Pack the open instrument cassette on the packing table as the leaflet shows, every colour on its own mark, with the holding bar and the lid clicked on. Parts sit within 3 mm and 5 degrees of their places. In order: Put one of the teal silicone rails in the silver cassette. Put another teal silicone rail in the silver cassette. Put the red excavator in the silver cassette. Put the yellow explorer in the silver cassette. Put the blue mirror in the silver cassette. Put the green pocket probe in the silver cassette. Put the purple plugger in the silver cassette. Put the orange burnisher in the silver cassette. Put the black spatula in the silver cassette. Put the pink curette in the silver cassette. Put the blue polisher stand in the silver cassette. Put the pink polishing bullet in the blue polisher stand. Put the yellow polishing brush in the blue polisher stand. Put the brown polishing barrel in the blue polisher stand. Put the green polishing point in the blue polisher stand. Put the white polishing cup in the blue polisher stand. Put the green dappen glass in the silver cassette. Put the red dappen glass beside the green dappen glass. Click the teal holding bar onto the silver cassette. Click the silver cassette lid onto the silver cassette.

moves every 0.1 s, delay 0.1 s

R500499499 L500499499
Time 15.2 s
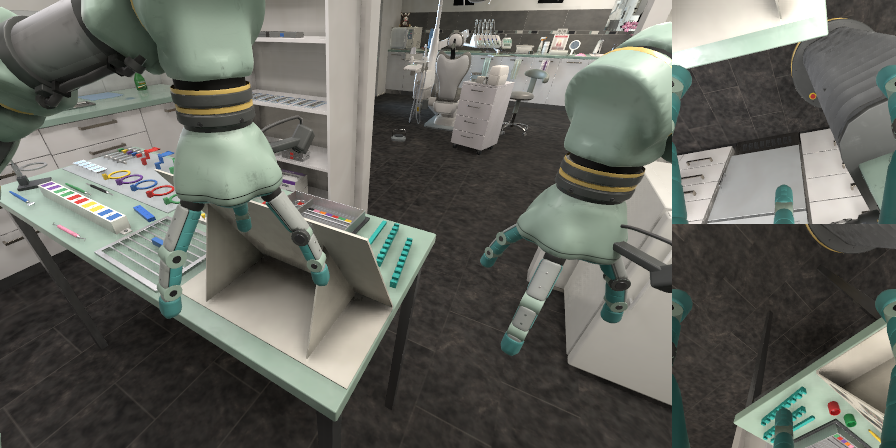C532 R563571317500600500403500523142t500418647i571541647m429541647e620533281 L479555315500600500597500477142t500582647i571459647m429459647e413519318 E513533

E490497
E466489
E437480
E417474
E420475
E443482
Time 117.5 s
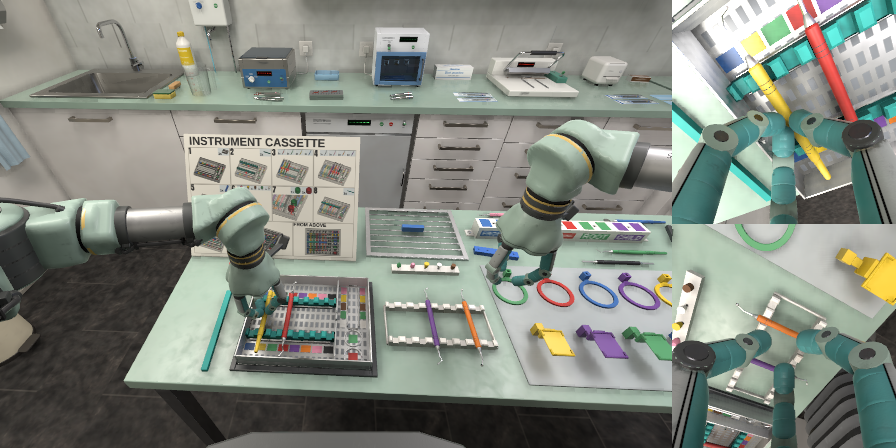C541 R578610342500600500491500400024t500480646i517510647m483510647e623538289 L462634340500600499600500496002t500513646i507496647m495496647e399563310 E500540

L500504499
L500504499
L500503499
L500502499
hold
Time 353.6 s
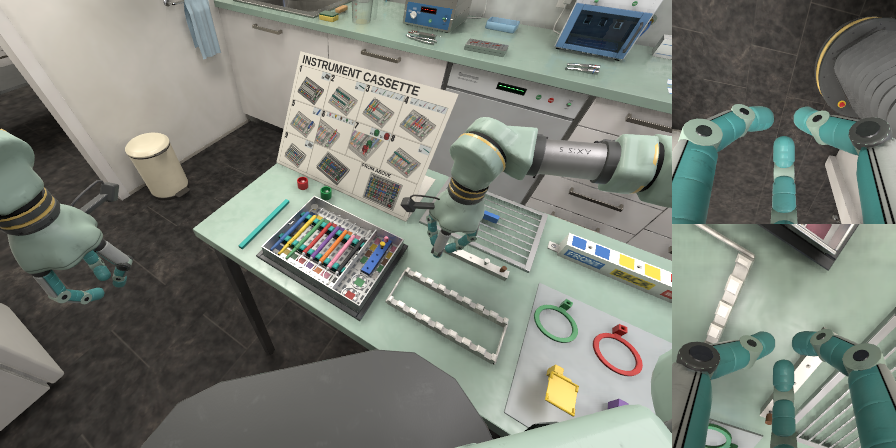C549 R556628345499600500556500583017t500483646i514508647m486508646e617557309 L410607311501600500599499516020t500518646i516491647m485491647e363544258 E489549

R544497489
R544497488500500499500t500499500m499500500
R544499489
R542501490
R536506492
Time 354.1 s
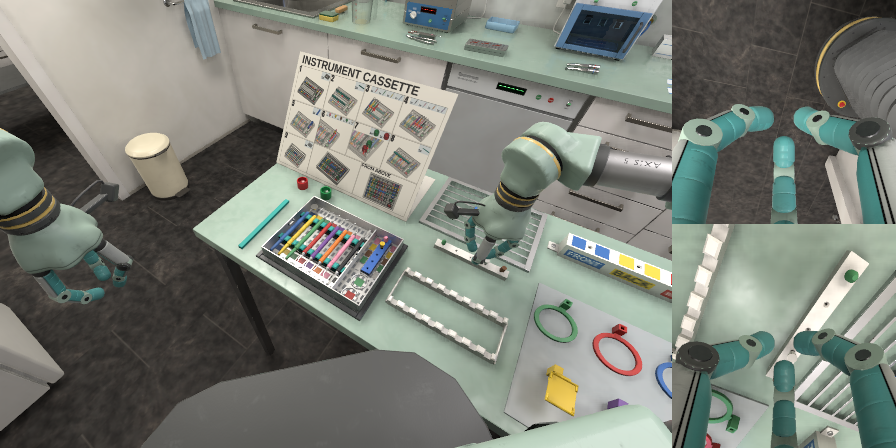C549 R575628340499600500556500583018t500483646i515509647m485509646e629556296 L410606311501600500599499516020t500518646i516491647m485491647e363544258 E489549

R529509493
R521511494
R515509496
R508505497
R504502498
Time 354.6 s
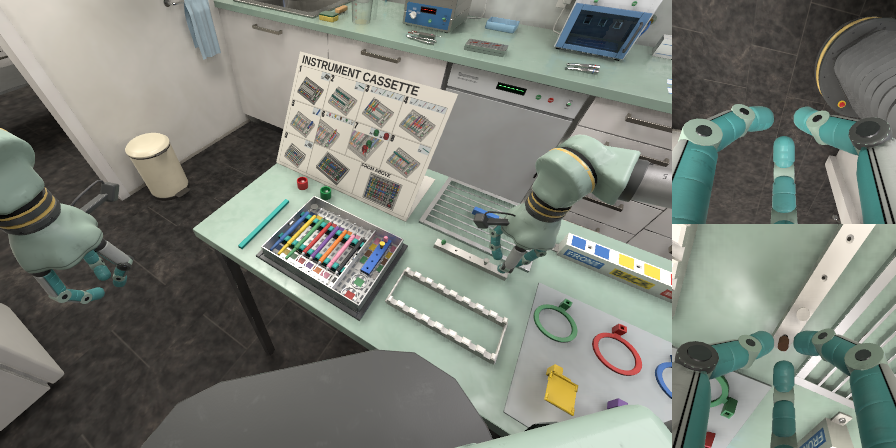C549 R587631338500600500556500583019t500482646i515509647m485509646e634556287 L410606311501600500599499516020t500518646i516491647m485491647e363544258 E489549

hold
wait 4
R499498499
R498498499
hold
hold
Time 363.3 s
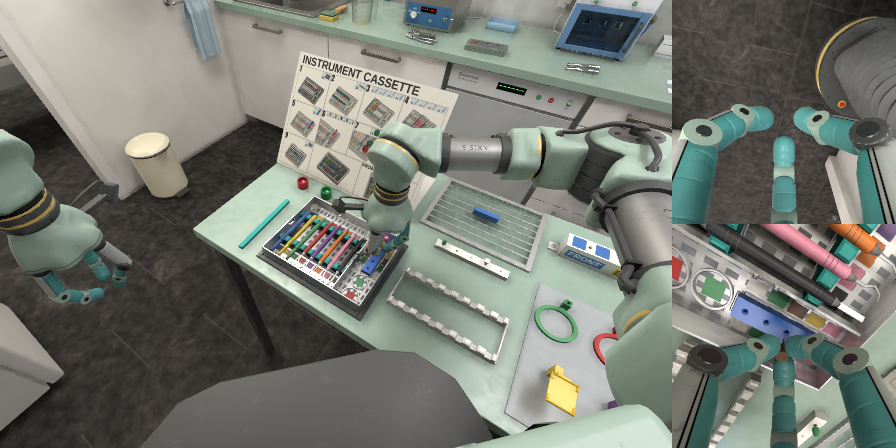C549 R524631347499600500555501583006t500488646i508505647m490506647e591563327 L410607311501600500599499516020t500518646i516491647m485491647e363544258 E489549

R501499499
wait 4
R502499499
hold
hold
hold
R500499499
R499499499
R498499500
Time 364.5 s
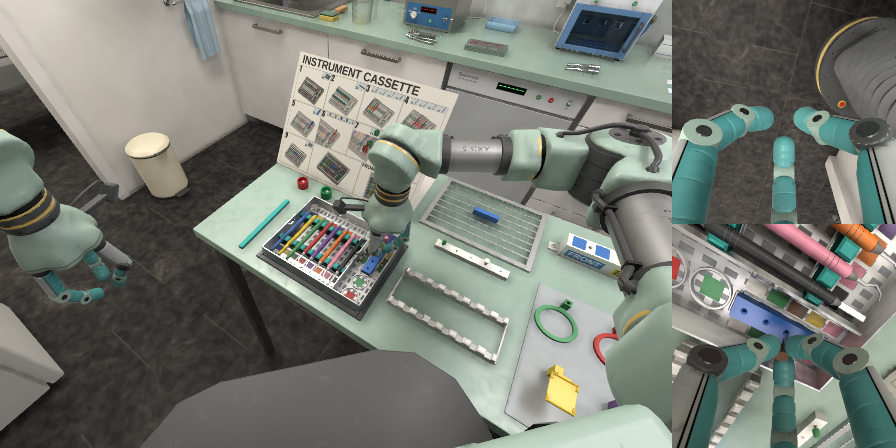C549 R524632347499600500555501583006t500488646i508505647m490506647e591563326 L410607311501600500599499516020t500518646i516491647m485491647e363544258 E489549

R498499500
R498499500
R499499500
R499500500
hold
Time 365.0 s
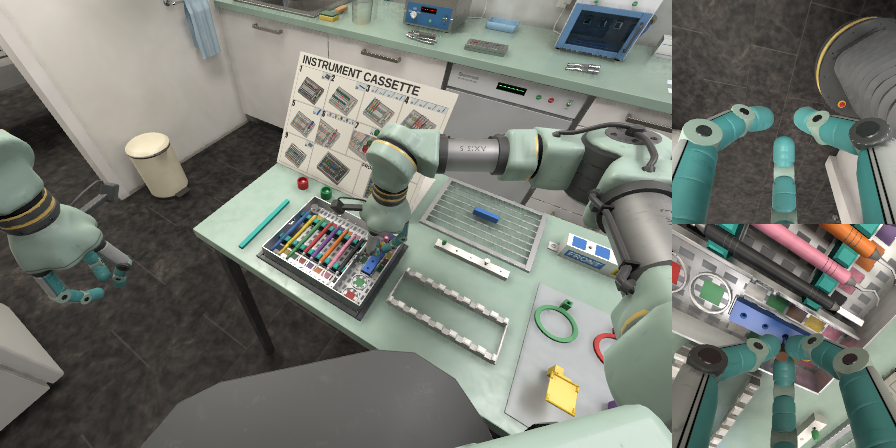C549 R523632347499600500555501583006t500488646i508505647m490506647e590563327 L410607311501600500599499516020t500518646i516491647m485491647e363544258 E489549

hold
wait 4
R501500500
R501501500t500502499i497497498
R501502500
R501503499
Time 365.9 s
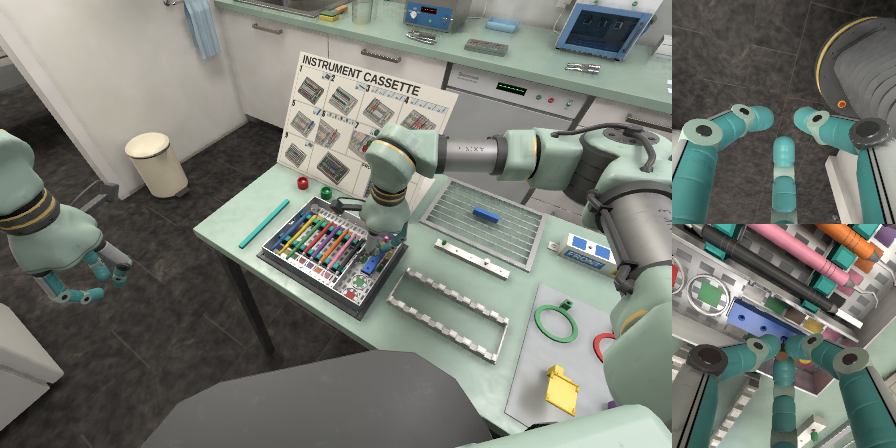C549 R523632348499600500555501583006t500488646i508505647m490506647e590564327 L410607311501600500599499516020t500518646i516491647m485491647e363544258 E489549

R501503498
R501504498
hold
R501502499
hold
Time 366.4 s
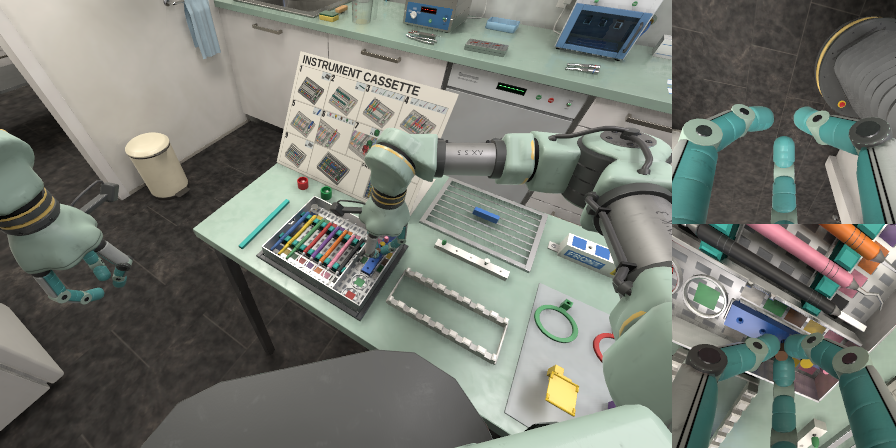C549 R523634348499600500555500583006t500487646i509504647m490506647e590565327 L410607311501600500599499516020t500518646i516491647m485491647e363544258 E489549

hold
R500500498
hold
hold
R501499499
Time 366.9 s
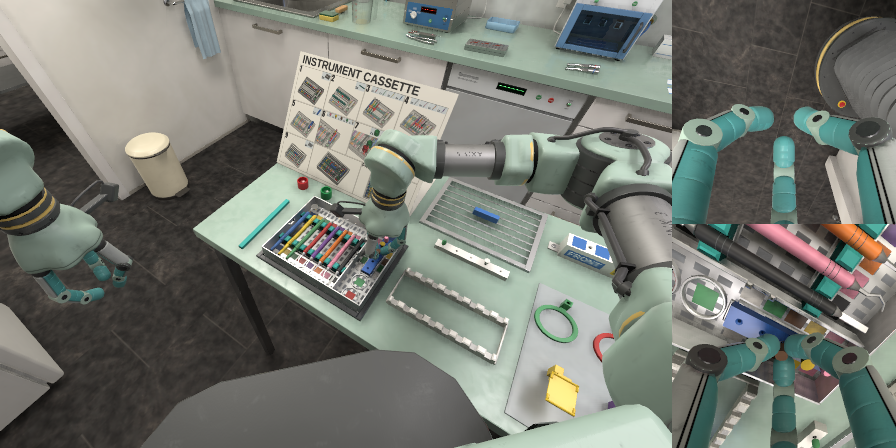C549 R523635348499600500555501583006t500487646i509504647m490506647e590565327 L410607311501600500599499516020t500518646i516491647m485491647e363544258 E489549

Ri496499498m503496498
Ri497499498m502497498
Rt500501500i499500500m501499500
R501498499t500499500i501500500m500501500
Rt500498500i502501500m498502500
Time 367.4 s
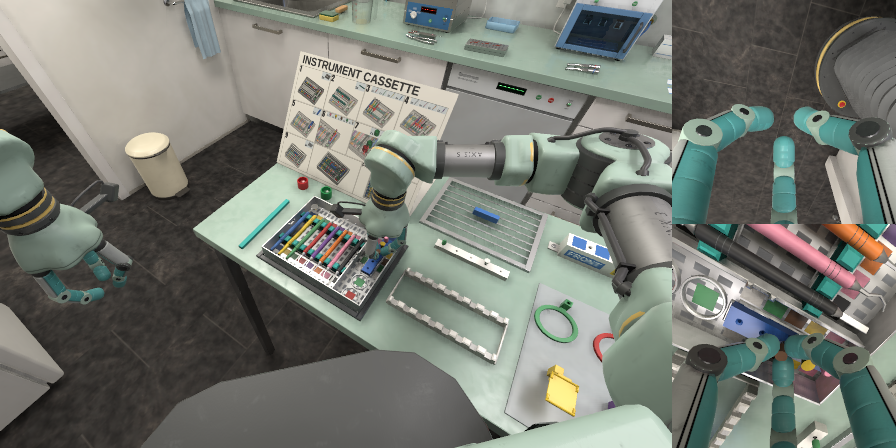C549 R523635348499600500555501583007t500487647i509504647m489505647e590565327 L410607311501600500599499516020t500518646i516491647m485491647e363544258 E489549

Rt500497500i503501500m497502500
hold
Rt500499500i504502500
hold
Ri502502500
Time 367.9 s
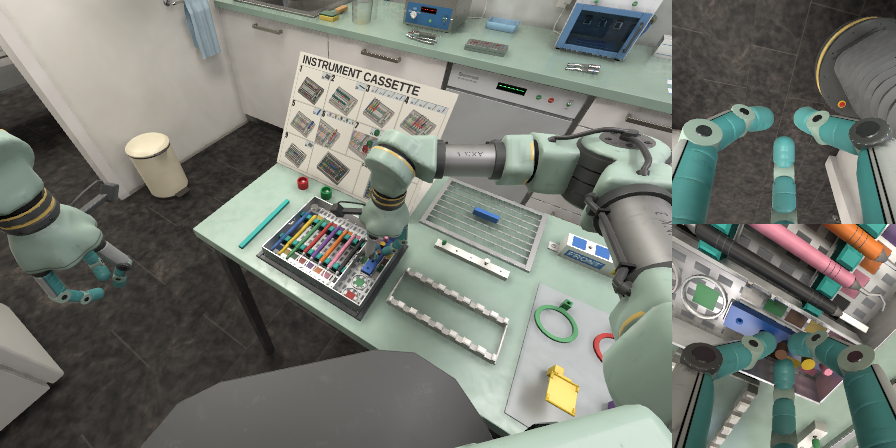C549 R523635348499600500555501583014t500484647i512506647m487508647e590565327 L410607311501600500599499516020t500518646i516491647m485491647e363544258 E489549

R501497498
R501495498i500501500
R501493498
R501493499
R501494499
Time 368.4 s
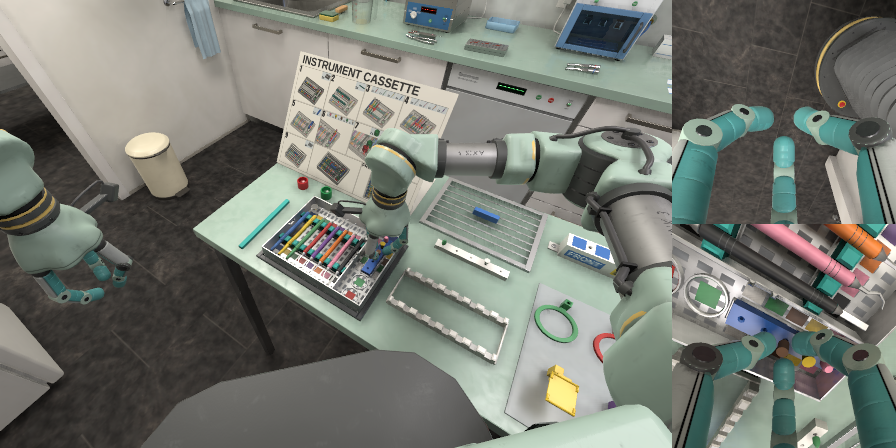C549 R523634347499600500555501583015t500484647i514508647m486508647e590564327 L410607311501600500599499516020t500518646i516491647m485491647e363544258 E489549

hold
hold
hold
R501493500
R503488500
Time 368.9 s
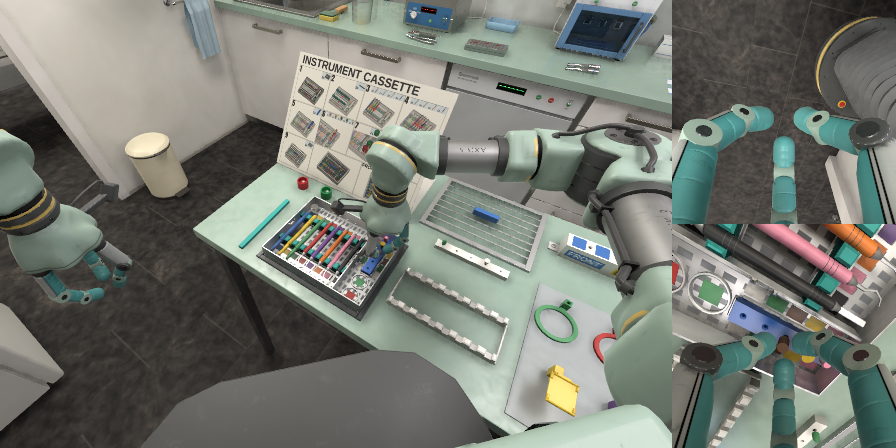C549 R523633347499600500555501583015t500484647i514508647m486508647e591564327 L410607311501600500599499516020t500518646i516491647m485491647e363544258 E489549

R510485502
R519487504t500499500
R529491506500500499500
R535494507
R540497507
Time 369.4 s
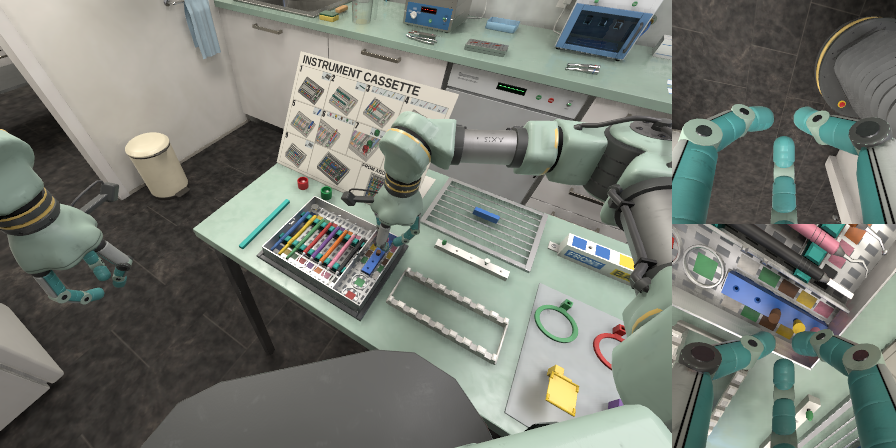C549 R528628349499600500555500583016t500483647i514508647m486508647e595560325 L410607311501600500599499516020t500518646i516491647m485491647e363544258 E489549

R543499507i501501500m499501500
R544499507
R543499507t500499500i501501500
R542498508
R540499508500501499500
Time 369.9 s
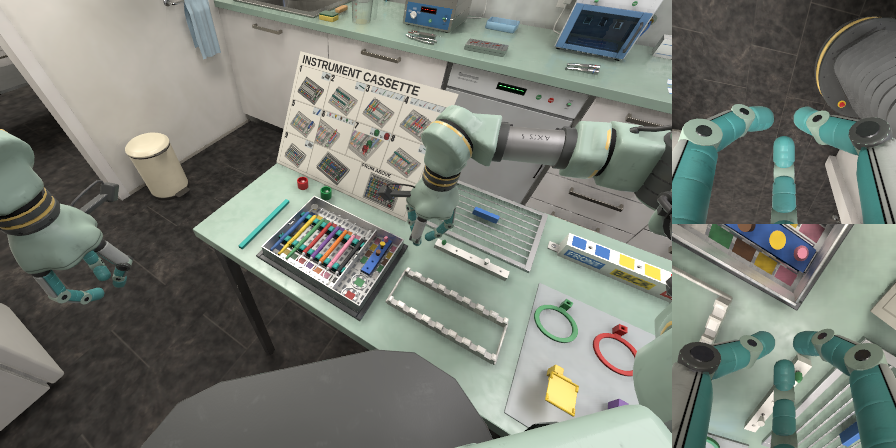C549 R547628353500600500555500583018t500483647i515509647m485509647e606558318 L410606311501600500599499516020t500518646i516491647m485491647e363544258 E489549

R535503507
R527508505
R519511504
R512510503
R506506501
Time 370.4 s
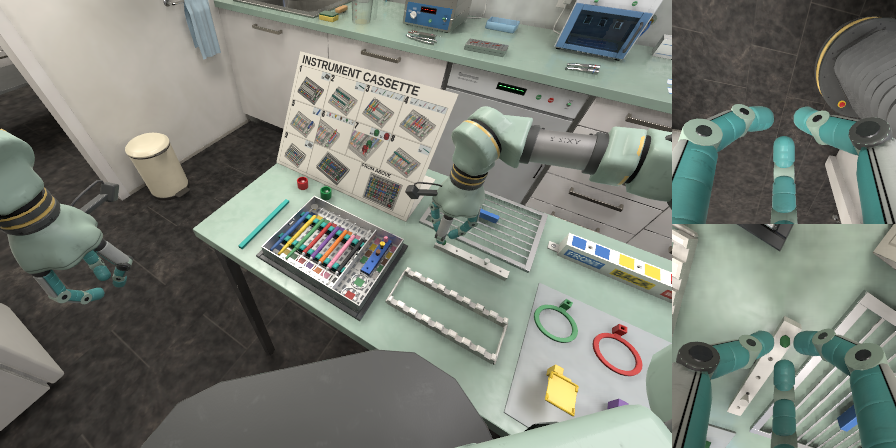C549 R560631356500600500556500583018t500482647i515509647m485509647e613558313 L410606311501600500599499516020t500518646i516491647m485491647e363544258 E489549

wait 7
R499498499
hold
hold
R500499499
R500500498
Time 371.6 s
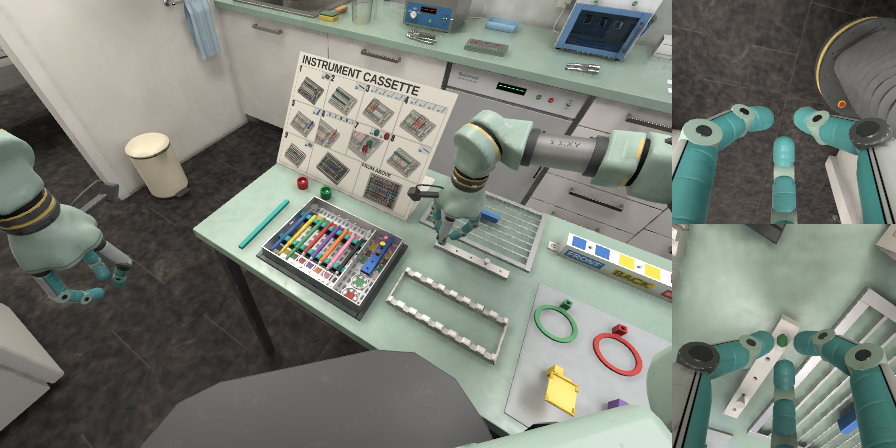C549 R561632356501600500556500583018t500482647i515509647m485509647e614559312 L410606311501600500599499516020t500518646i516491647m485491647e363544258 E489549

R501501498
R501502498
R501502499
R501503499
R500503499
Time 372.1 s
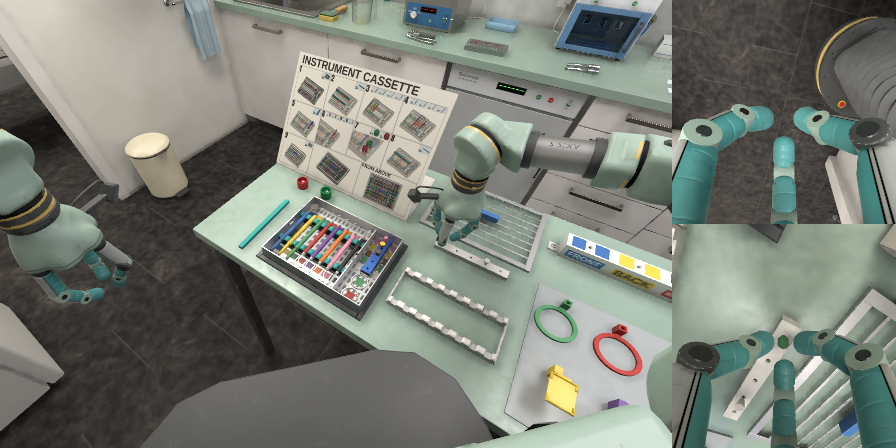C549 R561633356501600500556500583018t500482647i515509647m485509647e614559312 L410606311501600500599499516020t500518646i516491647m485491647e363544258 E489549

R500504499
R500504499
R500504499
R500504499
R500503499
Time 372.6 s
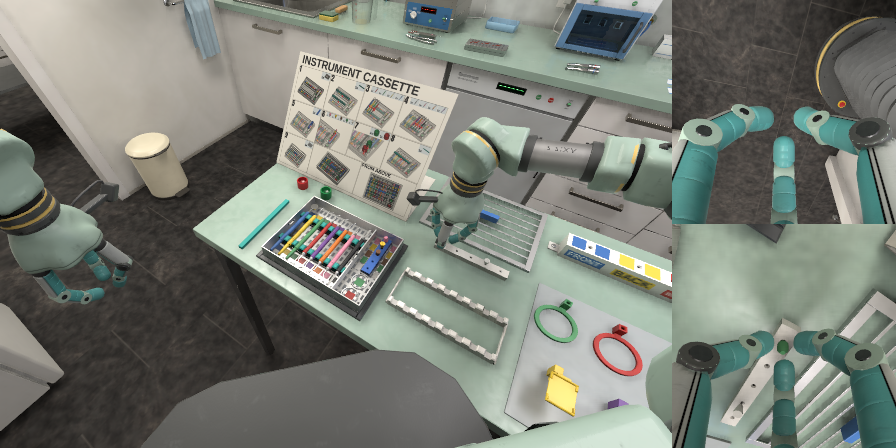C549 R561635356501600500556500583018t500482647i515509647m485509647e614560312 L410606311501600500599499516020t500518646i516491647m485491647e363544258 E489549

R500502499
R500501499
hold
R500500499
hold
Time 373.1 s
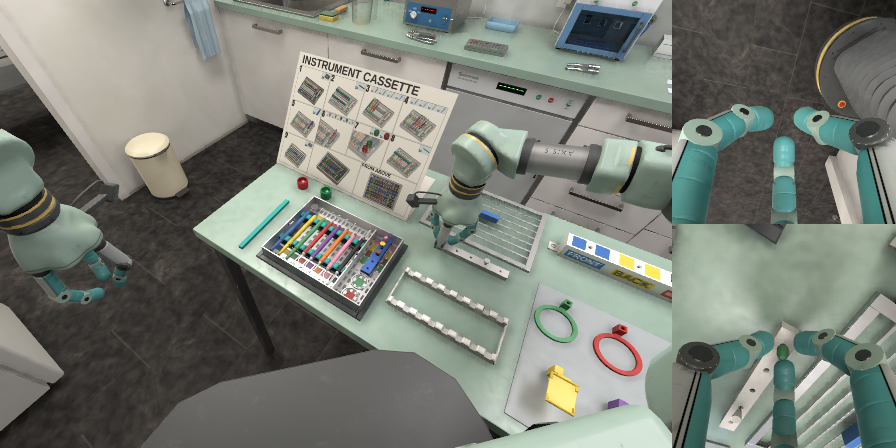C549 R561636356501600500556500583018t500482647i515509647m485509647e613561312 L410606311501600500599499516020t500518646i516491647m485491647e363544258 E489549

hold
R500500498
R501500497
hold
R501499498
R500499499
Rt500504500i496498500m504497500
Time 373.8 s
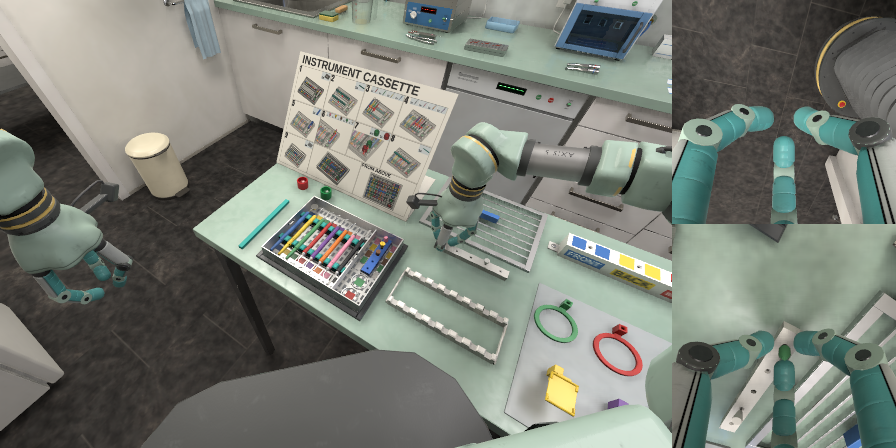C549 R561637356501600500556500583018t500482647i515509647m485509647e614561312 L410606311501600500599499516020t500518646i516491647m485491647e363544258 E489549

Rt500505500i496497500m505497500
Rt500505500i496497500m505497500
Rt500505500i495497500m506497500
Rt500505500i495497500m506497500
Rt500501499i498499499m503498498
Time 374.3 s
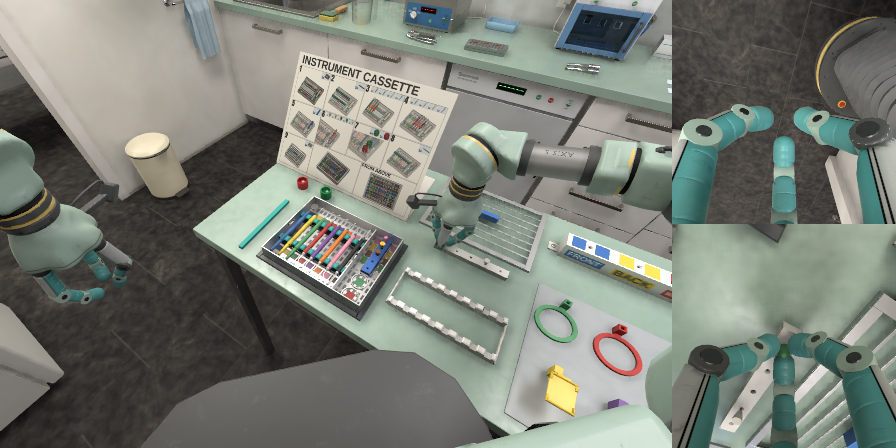C549 R561637356501600500556500583008t500488647i511506647m490506648e614561312 L410606311501600500599499516020t500518646i516491647m485491647e363544258 E489549

Rt500503498i495497497m506497496
Ri495497496
Rt500504498m505497497
hold
hold
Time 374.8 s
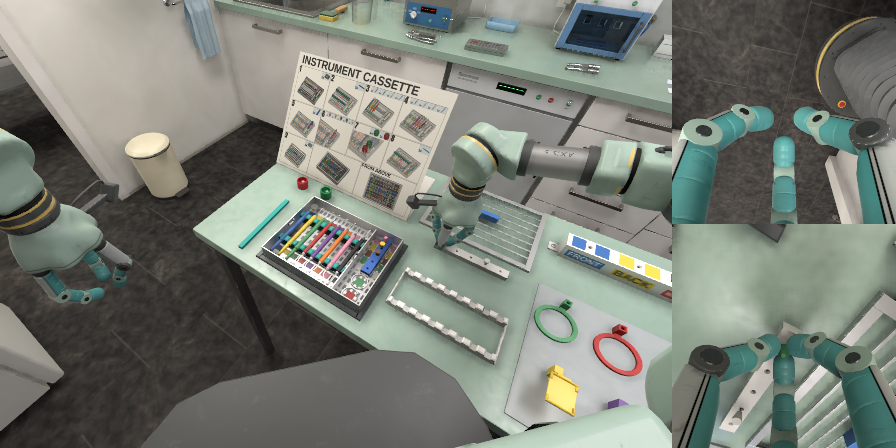C549 R561637356501600500555500583006t500488647i510505647m491505647e614561313 L410607311501600500599499517020t500518646i516491647m485491647e363544257 E489549

hold
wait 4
R500497499
R500495498
R500492498
R499492498
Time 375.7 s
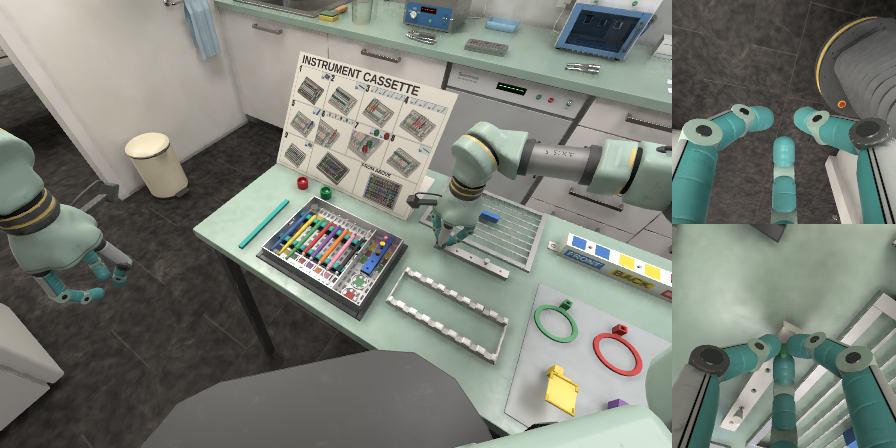C549 R561636356501600500555500583006t500488647i510506647m491505647e614561313 L410607311501600500599499517020t500518646i516491647m485491647e363544257 E489549

R499492499
R499492499
R500492499
hold
R501496499
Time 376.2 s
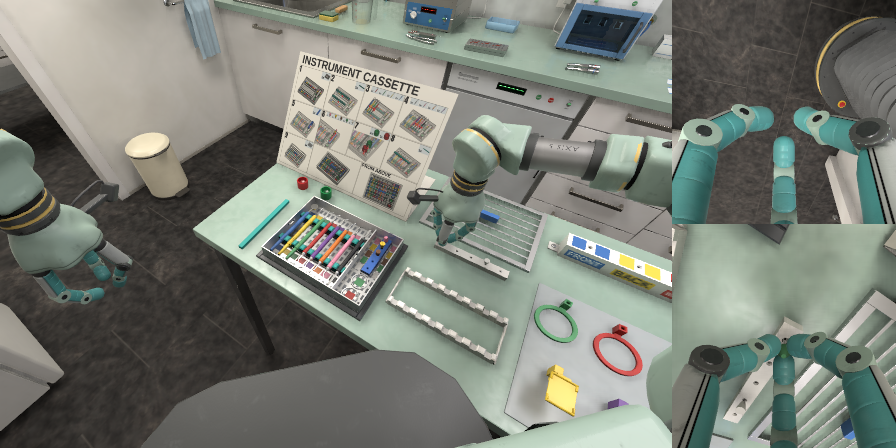C549 R561633355501600500556500583006t500488647i510506646m491505647e614560312 L410606311501600500599499516020t500518646i516491647m485491647e363544258 E489549

hold
hold
hold
R499494499
R498489498
R494483497
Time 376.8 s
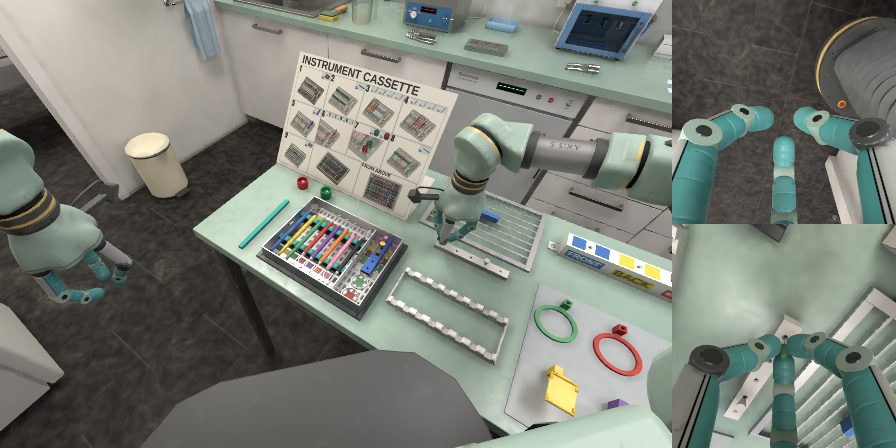C549 R561632356501600500556500583006t500488647i510506646m491505647e614559312 L410607311501600500599499516020t500518646i516491647m485491647e363544258 E489549

R489481495
R481484493
R473490490i496498498
R468496489
R467498489
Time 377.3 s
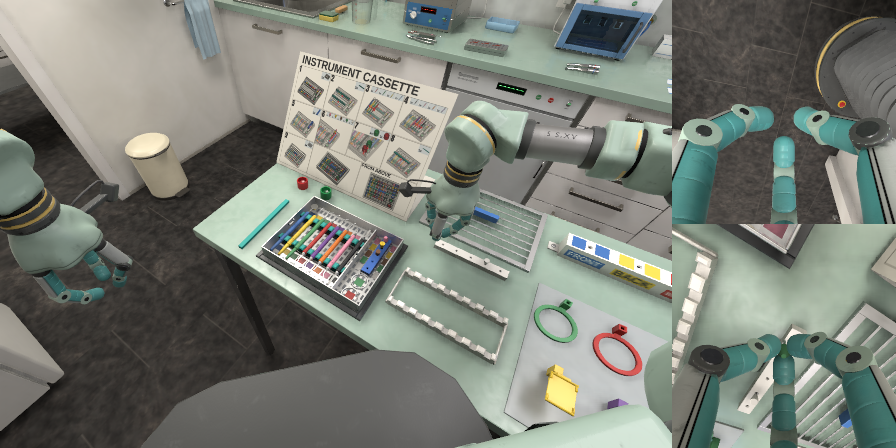C549 R555627354501600500556500583006t500488647i510506646m491505647e612557314 L410606311501600500599499516020t500518646i516491647m485491647e363544258 E489549

R466498489500500501500
R467498489
R466498488
R466498488
R465499488
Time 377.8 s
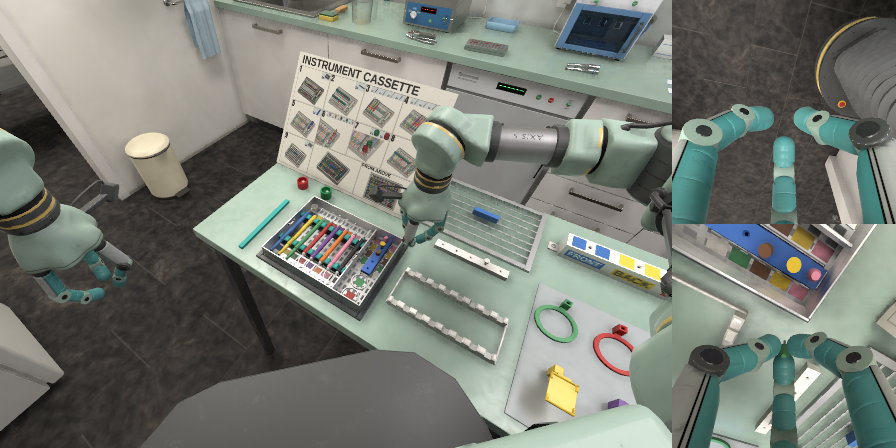C549 R540626349500600500556500583006t500489647i510506647m491505647e604558320 L410607311501600500599499516020t500518646i516491647m485491647e363544258 E489549

R466499488
R466500489
R467501489501500501500
R473507491
R481512493
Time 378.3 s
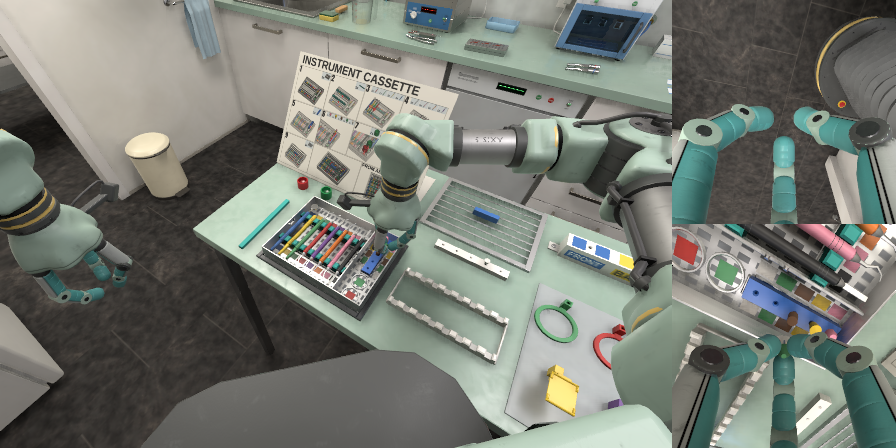C549 R525627344500600500556500583006t500489647i510506647m491505647e594559326 L410607311501600500599499516020t500518646i516491647m485491647e363544258 E489549

R489514495
R494512497
R497507498
hold
Ri497497498
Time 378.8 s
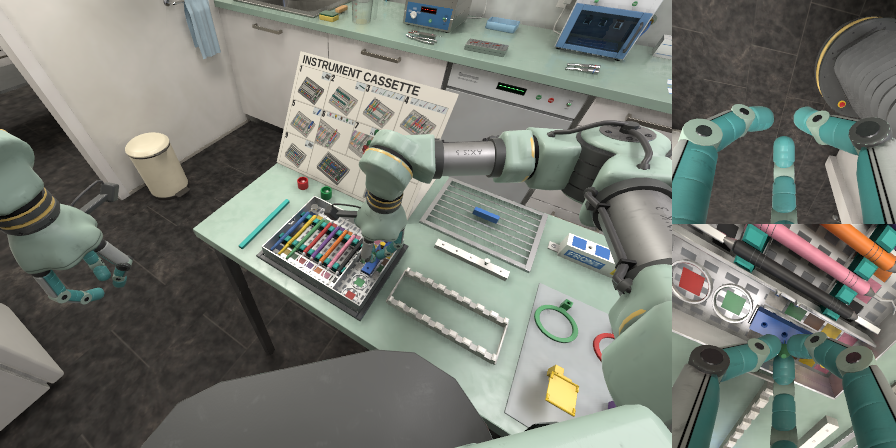C549 R521632343499600501556500583006t500489647i510506647m491505647e589563328 L410607311501600500599499516020t500518646i516491647m485491647e363544258 E489549

hold
hold
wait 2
R502499499
hold
hold
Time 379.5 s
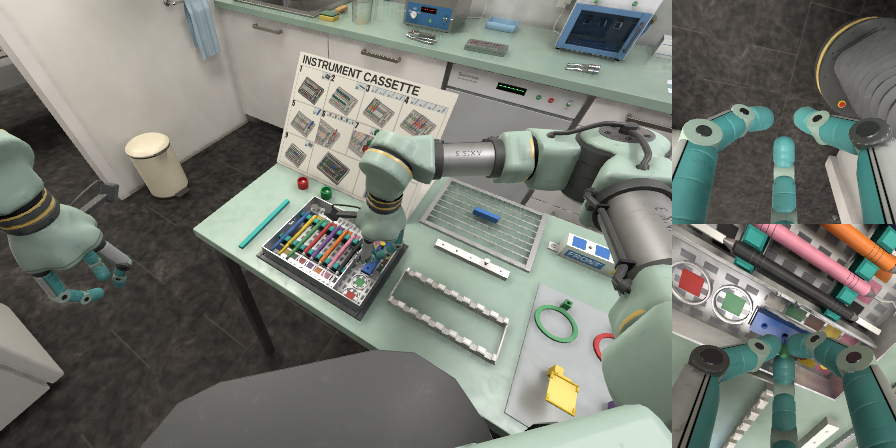C549 R521632343499600501556500583006t500489647i510505647m491505647e589563328 L410607311501600500599499516020t500518646i516491647m485491647e363544258 E489549

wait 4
R500499500
R500500499
R500501499
R500502499
R500502499
R501502499
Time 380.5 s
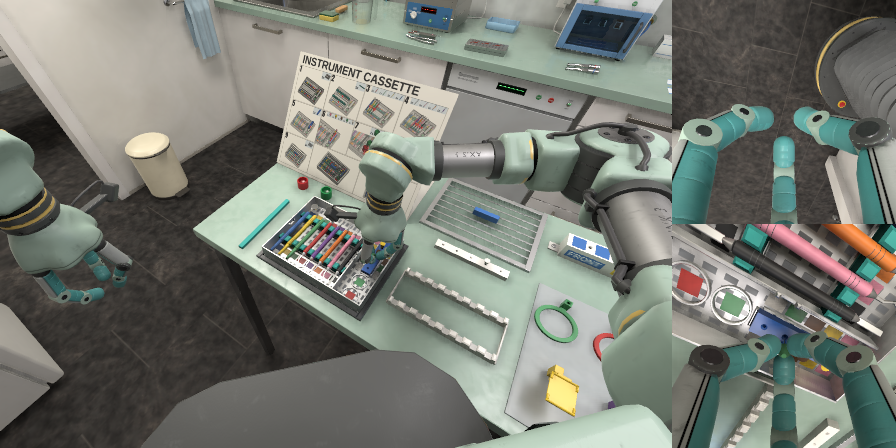C549 R520633343499600501556500583006t500489647i510505647m491505647e589563327 L410607311501600500599499516020t500518646i516491647m485491647e363544258 E489549

R502502499
R502502499
R502502499
R501502499
R501499499
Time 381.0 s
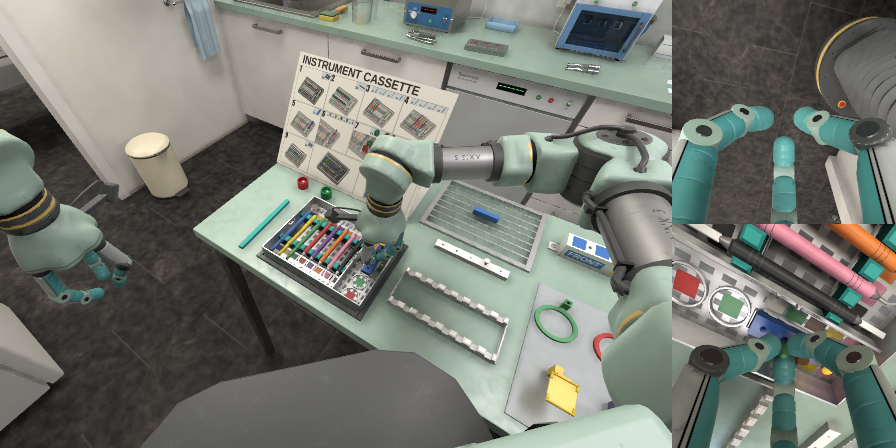C549 R521634343499600501556500583006t500489647i510505646m491505647e589564327 L410607311501600500599499516020t500518646i516491647m485491647e363544258 E489549

hold
hold
hold
hold
hold
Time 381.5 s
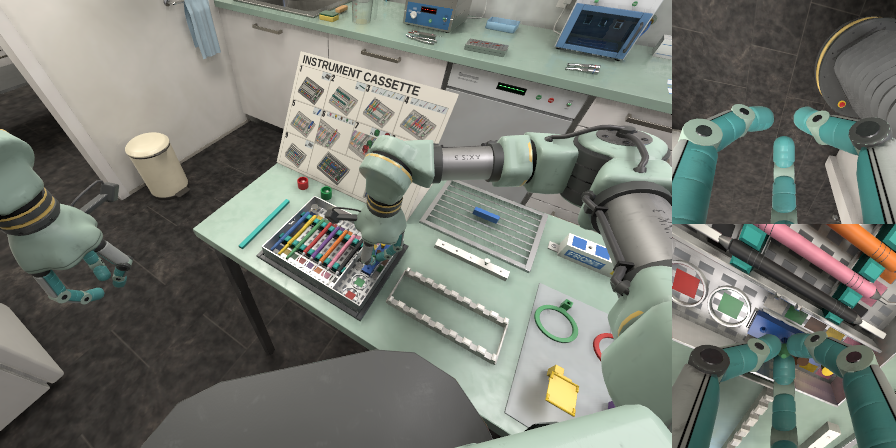C549 R521634343499600501556500583006t500489647i511505646m491505647e589564327 L410607311501600500599499516020t500518646i516491647m485491647e363544258 E489549

hold
hold
Ri496499498
hold
hold
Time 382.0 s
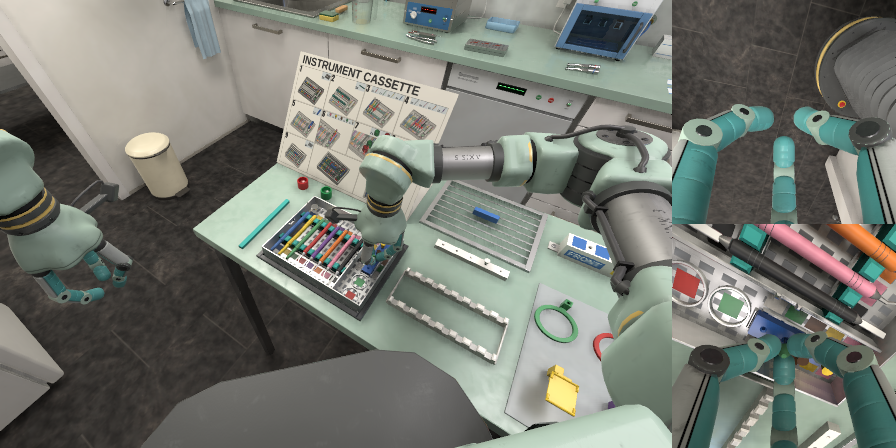C549 R521634343499600501556500583006t500489647i511506646m491505647e589564327 L410607311501600500599499516020t500518646i516491647m485491647e363544258 E489549

hold
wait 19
Ri496497498
hold
hold
hold
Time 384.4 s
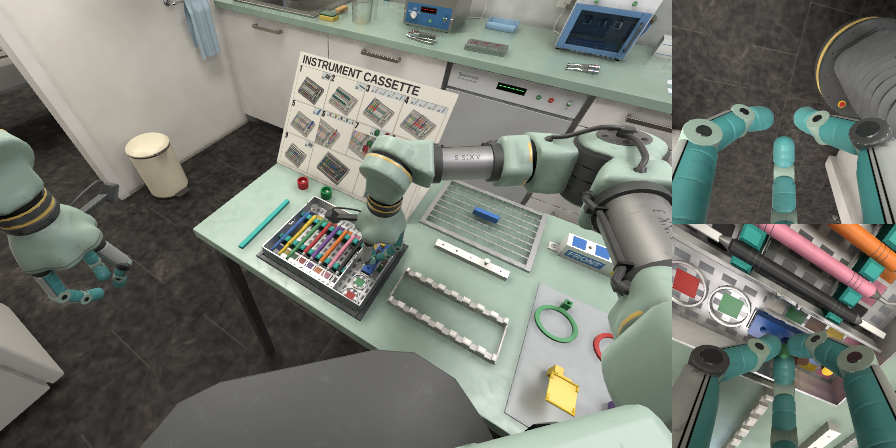C549 R521634343499600501556500583006t500489647i511506646m491505647e589564327 L410607311501600500599499516020t500518646i516491647m485491647e363544258 E489549

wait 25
R500499500
R499499500
R499498499
R499499498
hold
R500501498
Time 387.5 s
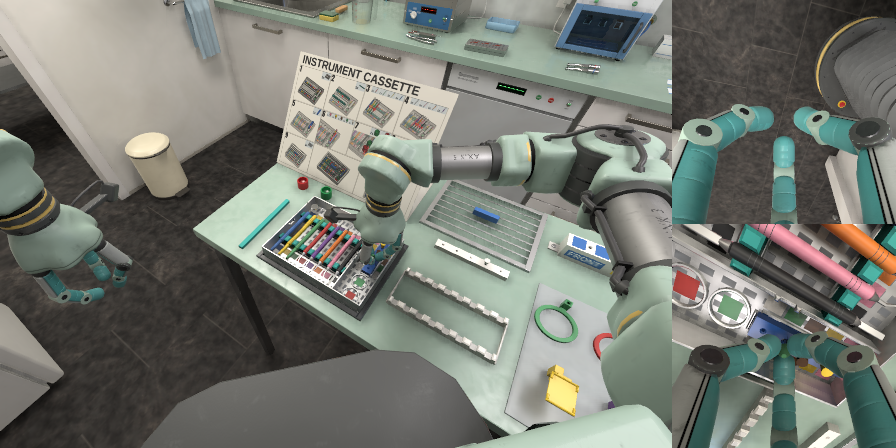C549 R520634343499600501556500583006t500489647i511506646m491505647e589564328 L410607311501600500599499516020t500518646i516491647m485491647e363544258 E489549

hold
R501501499
R501501500
R501501500
R501501499
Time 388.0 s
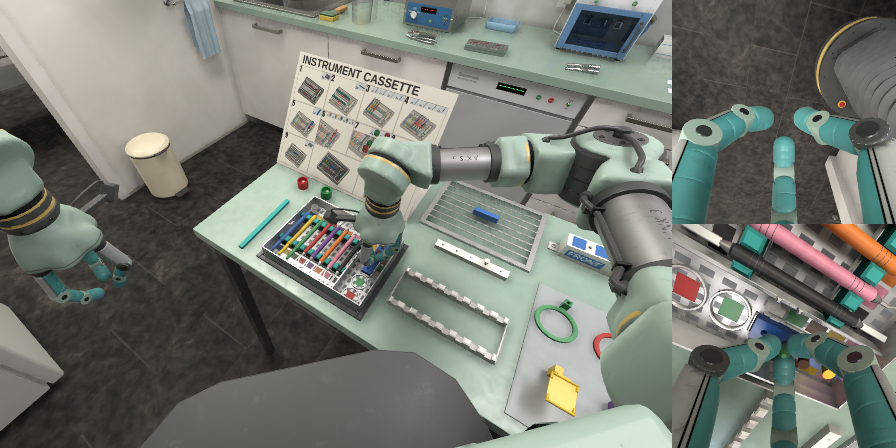C549 R520635343499600501556500583006t500489647i511506646m491505647e588564328 L410607311501600500599499516020t500518646i516491647m485491647e363544258 E489549

hold
R501501499
hold
hold
hold
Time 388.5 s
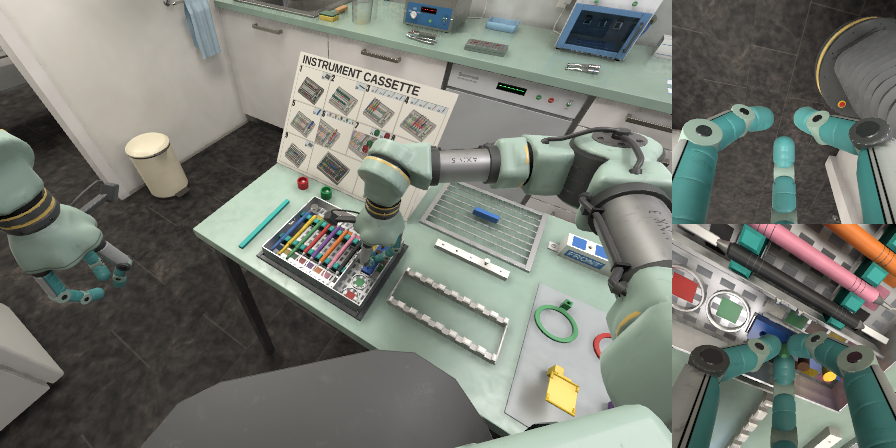C549 R520635343499600501556500583006t500489647i511506646m491505647e588565327 L410607311501600500599499516020t500518646i516491647m485491647e363544258 E489549

hold
hold
hold
hold
hold
hold
hold
hold
hold
hold
hold
hold
hold
hold
hold
hold
hold
hold
hold
hold
hold
hold
hold
hold
hold
hold
hold
hold
hold
hold
hold
hold
hold
hold
hold
hold
hold
hold
hold
hold
hold
hold
hold
hold
hold
hold
hold
Ri496498498
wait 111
Ri497498499m504498498
Rt500501499i499499499m502499499
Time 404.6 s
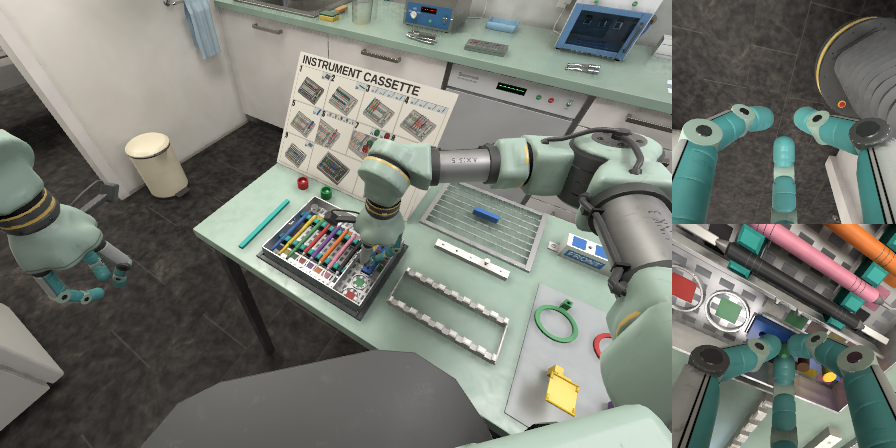C549 R520635343499600501556500583006t500489647i510506646m491505647e588565327 L410607311501600500599499516020t500518646i516491647m485491647e363544258 E489549

R500498499t500499500i501500500m499500500
Rt500498500i502501500m498501500
Rt500497500i503502500m497501500
Rt500497500m497502500
Ri501501500m496502500
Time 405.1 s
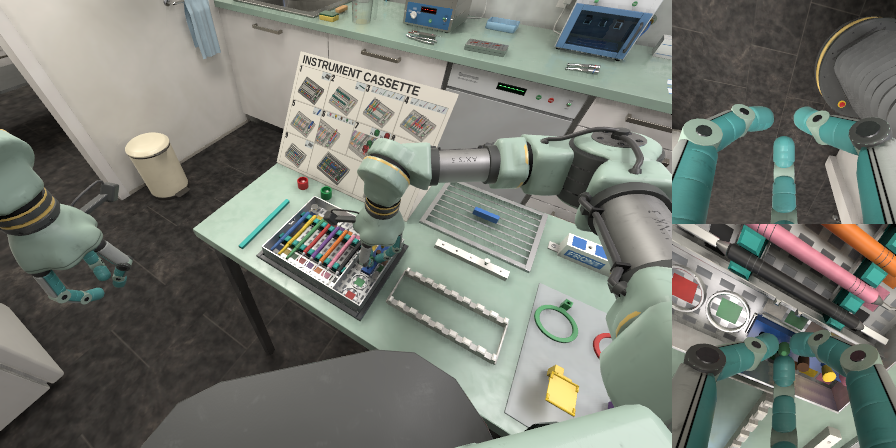C549 R520635343499600501556500583012t500486647i513507646m489506647e588565328 L410607311501600500599499516020t500518646i516491647m485491647e363544258 E489549

Rm498501500
hold
R501497499
R501495499
R501493499
R500492499
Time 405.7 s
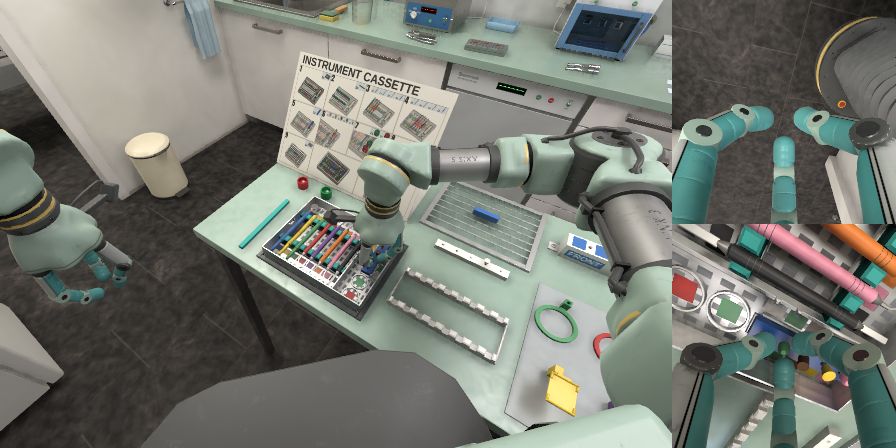C549 R520635343499600501556500583015t500484647i514508647m487508647e588565328 L410607311501600500599499516020t500518646i516491647m485491647e363544258 E489549

R500493499
hold
hold
hold
R501493499
R503488499
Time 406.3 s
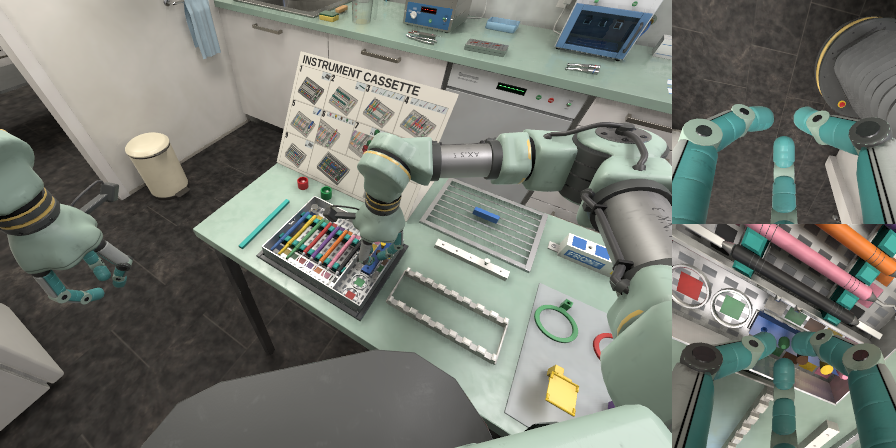C549 R520633343499600501556500583015t500484647i514508647m487508647e588563328 L410607311501600500599499516020t500518646i516491647m485491647e363544258 E489549

R511485499
R520488499m499500500
R530491498
R538494497
R542498496
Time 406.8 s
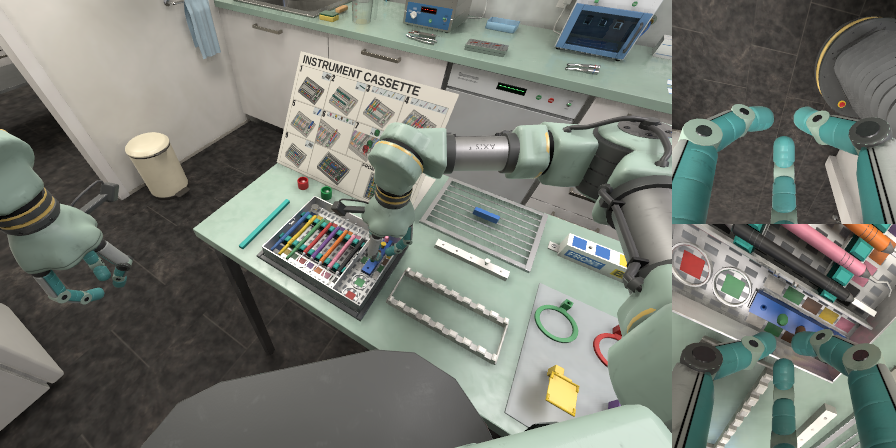C549 R524629343499600501556500583015t500484647i514508647m486508647e594560326 L410607311501600500599499516020t500518646i516491647m485491647e363544258 E489549

R544500497t500499500i501501500m500501500
R543500498
R543499499
R543498500499500499500
R544498500m499500500
